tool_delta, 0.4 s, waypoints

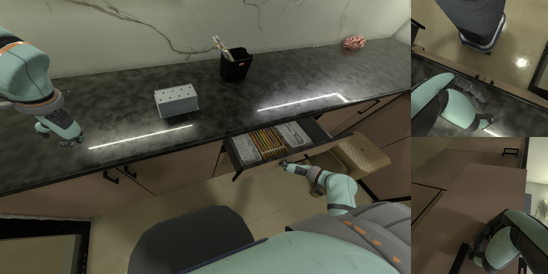R 408 594 256, 7 64 76, -99 0 10, 0, tips 15 34 91, 16 42 91, 5 37 52. L -355 305 179, -77 63 1, -63 -77 7, 21, tips 13 -23 104, 17 -56 106, 3 -56 105. Base. Camera 683, 4 84 54, 100 -5 0

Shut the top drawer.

R430550581500500500501t502515490i503487490m500500501 L499500500500500500500t500500500i500500500m500500500 B500500500
